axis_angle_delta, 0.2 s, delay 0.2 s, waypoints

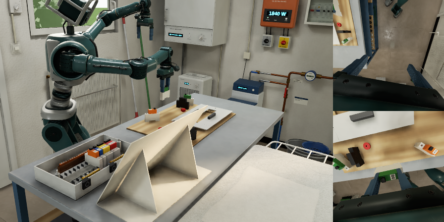R 529 -21 148, 1 0 -100, -65 -76 -1, 44. L 447 343 392, 0 0 -100, -57 82 0, 110. Base. Camera 249 -1694 624, 16 93 -34, 99 -16 4

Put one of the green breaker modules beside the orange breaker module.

right position: -5.1 -8.1 0.1; rotation: -0.01 0.03 1.00 11.9; gripper: 3.2
left position: 0.0 -0.1 0.0; rotation: 0.83 0.34 -0.44 0.4
base: 0.0 0.0 0.0
